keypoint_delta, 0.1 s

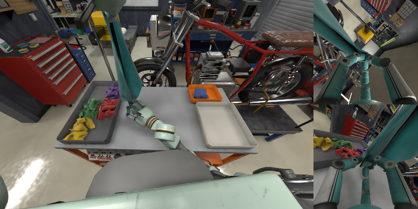R -131 430 351, -70 14 70, 71 0 71, 22, tips 0 -19 147, 14 8 147, -18 11 147. L -155 44 422, -41 34 84, -90 -32 -31, 3, tips 0 6 147, 9 -4 147, -10 -9 147. Base. Head -7 50. Camera 1535, 0 76 64, 100 0 0

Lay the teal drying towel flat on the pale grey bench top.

R500500500506500506493499493t500506500i495497500m504498500 L500500500482493493518506506t500477485i473515479m528519478 B500500500
